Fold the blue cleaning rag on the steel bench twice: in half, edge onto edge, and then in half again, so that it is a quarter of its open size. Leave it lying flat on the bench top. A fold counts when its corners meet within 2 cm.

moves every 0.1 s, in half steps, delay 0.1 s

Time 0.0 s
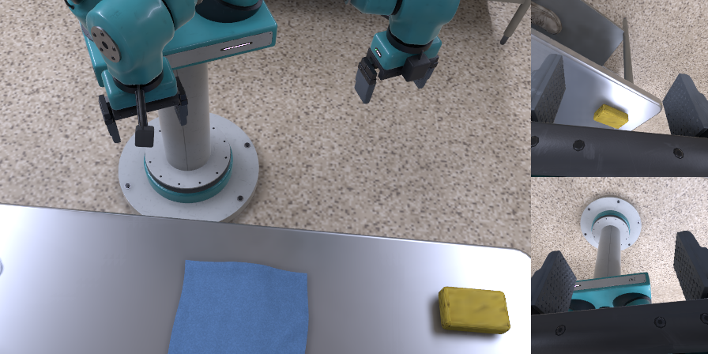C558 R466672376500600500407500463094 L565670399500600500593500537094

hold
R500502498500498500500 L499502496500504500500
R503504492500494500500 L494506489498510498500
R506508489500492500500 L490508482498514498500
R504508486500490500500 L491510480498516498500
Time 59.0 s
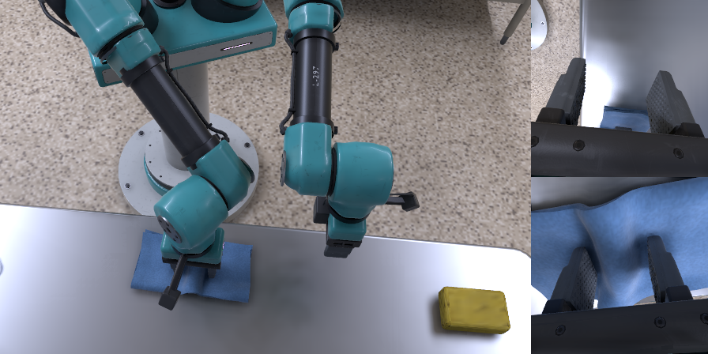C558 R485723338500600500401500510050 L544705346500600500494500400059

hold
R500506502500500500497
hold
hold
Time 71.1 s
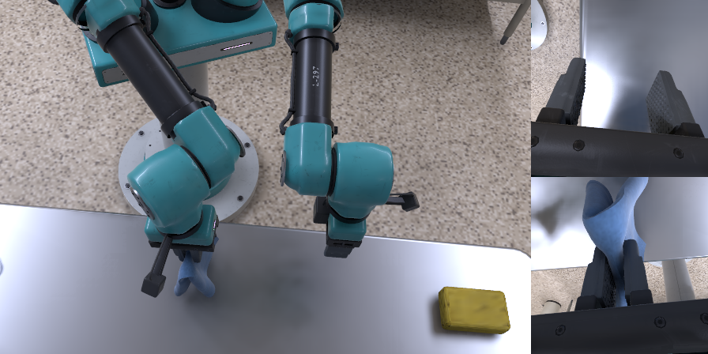C558 R485700335513599499401513511012 L544705346500600500494500400059

R513498494498500473500
R513500494498500471500
R515500494496500471500
R515500494496500469505
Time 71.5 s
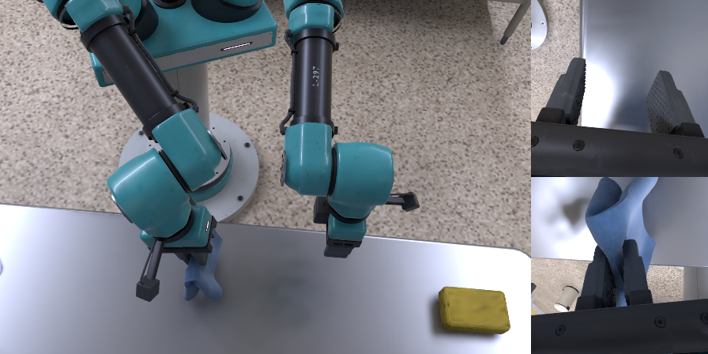C558 R488700333533594497406533510012 L544705346499600500494500400059

R515500494496500469500
R513500494496500469500
R513502496498500469500
R511502495498500469500
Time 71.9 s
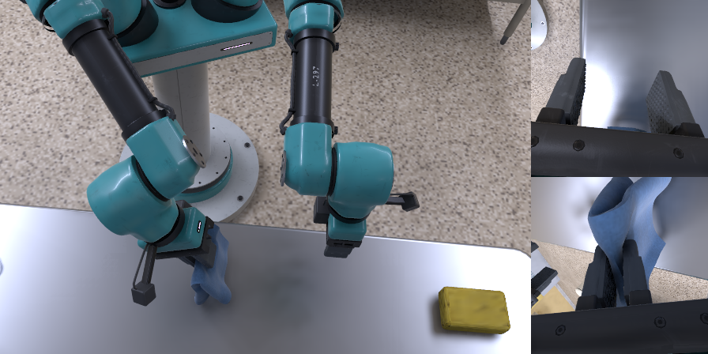C558 R491700332553585494416553509011 L544705346500600500494500400059

R513502496496500471500
R511502495498500473500
R510504497498498475500
R508504497497500477500
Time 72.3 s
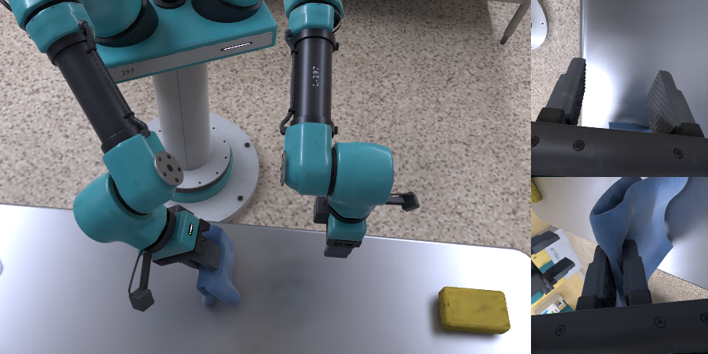C558 R494701331569572493428569508011 L544705346500600500494500400059

R508504499499500480500
R508504499499498482500
hold
hold
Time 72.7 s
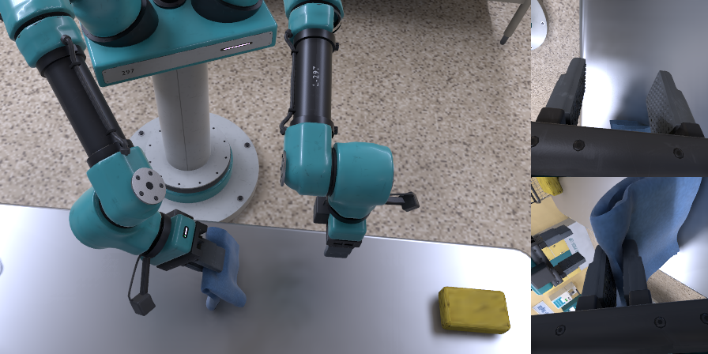C558 R496702331578562492438579506011 L544705346500600500494500400059

hold
hold
hold
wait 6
R500494500499500490500
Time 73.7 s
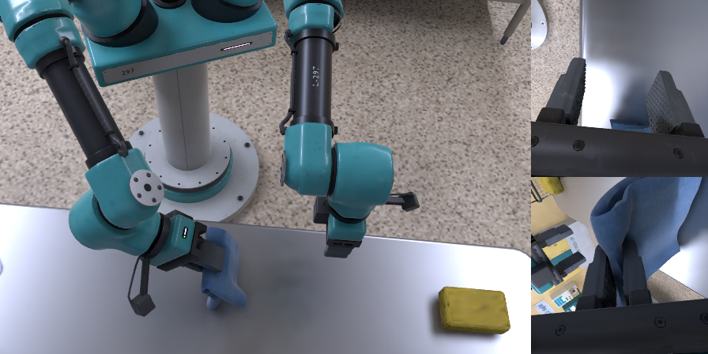C558 R496702331578562492439579506011 L544705346500600500494500400059

R502486500499500482500
R500484500497502477500
R500486500498500475500
R496492499498500473500
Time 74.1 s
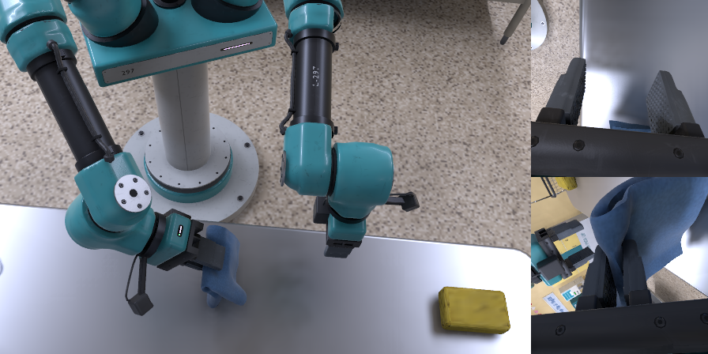C558 R496699331584553491447585505011 L544705346500600500494500400059

R494496501498500471500
R484502500498500471500
R476508499498498475500
R472512498498498484500
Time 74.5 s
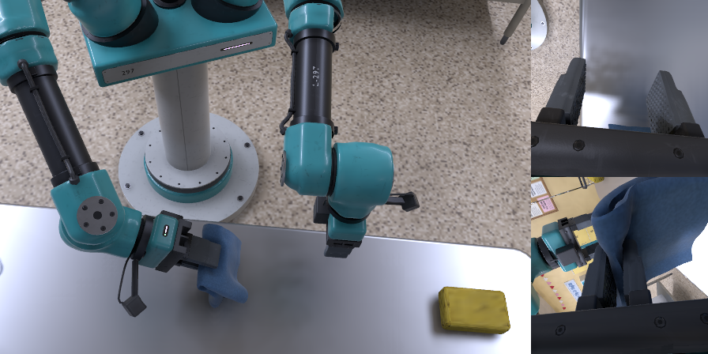C558 R494698331593536490465593504011 L544705346499600500494500400059

R474512498
R476514499
R478516501
R478518499
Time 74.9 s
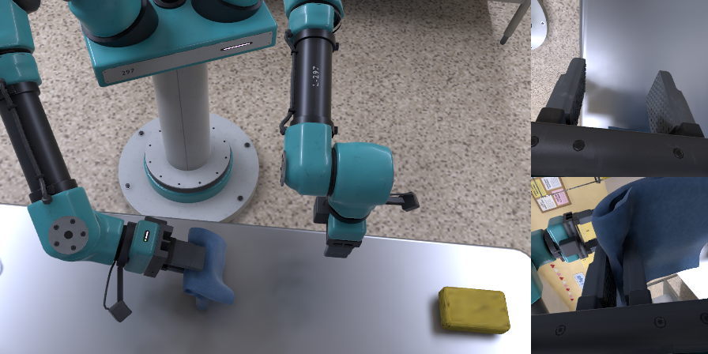C558 R489701331595529491471596503011 L544705346499600500494500400059

R480516497
R482514499499500504500
R482514499501500506500
R484512500501502508500
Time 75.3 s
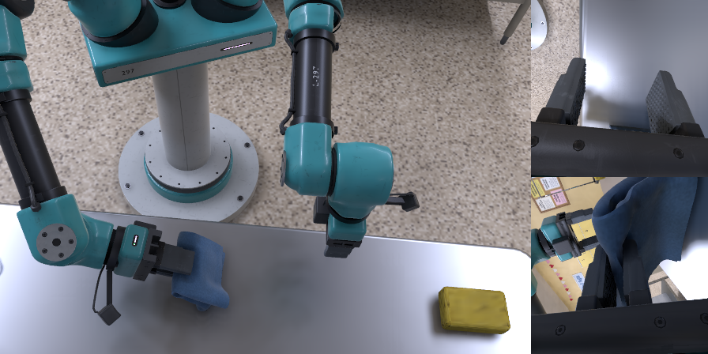C558 R484705331595530491470595503011 L544705346500600500494500400059

R484514500501502508500
R488510500501500508500
R490510501501500506500
hold
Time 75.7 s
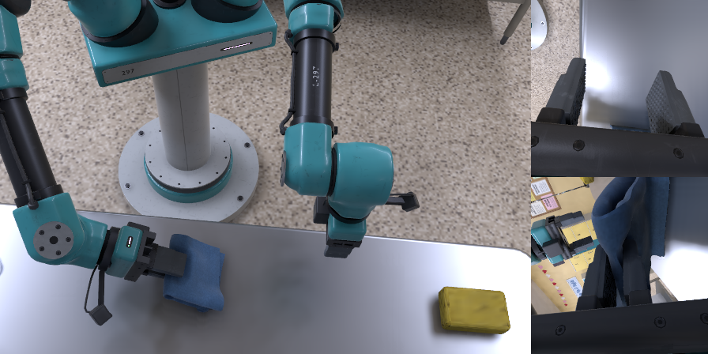C558 R481708331593536490465593504011 L544705346500600500494500400059

R498502500500500502500
hold
hold
hold
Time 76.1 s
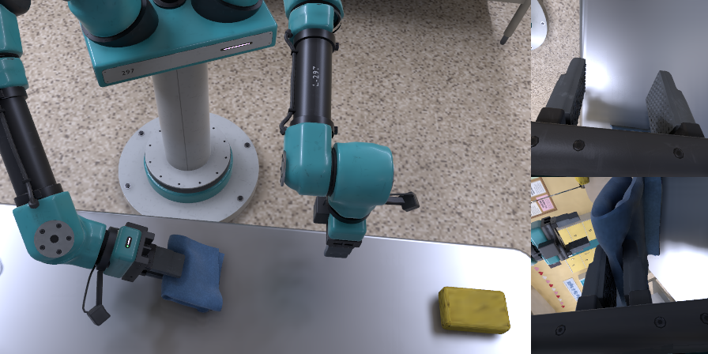C558 R480708331592537490463593504011 L544705346500600500494500400059

R504494501500500498500
R508488501501500496500
R510482499501500496500
R512480500499500494500
R514478500499500492500
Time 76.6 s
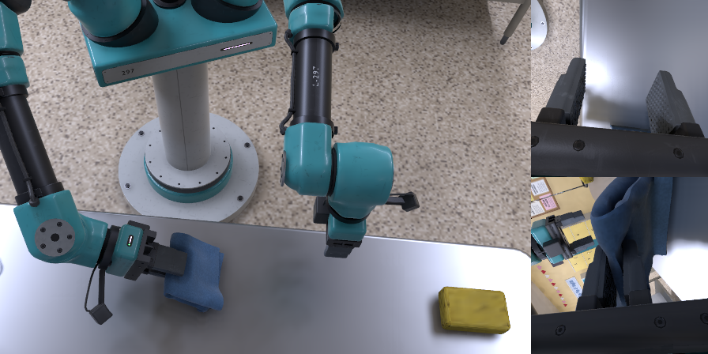C558 R482706331593535490465594504011 L544705346500600500494500400059

R516476500499500492500
R520474501499500492500
R522474501499500490500
R522476501499500490500
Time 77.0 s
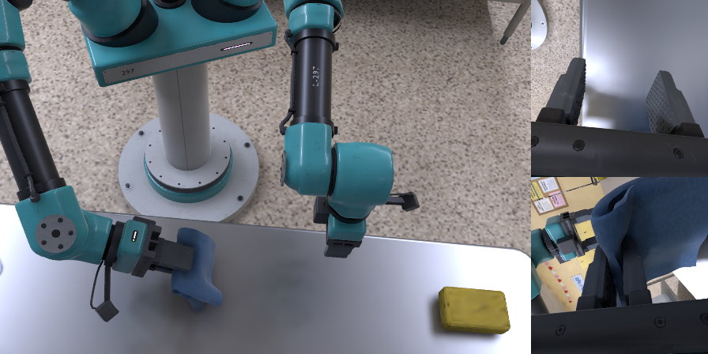C558 R485701331595530490470595503011 L544705346500600500494500400059

R522476499499500490500
R522478499499500490500
R522482501499500492500
R522484503499500492500
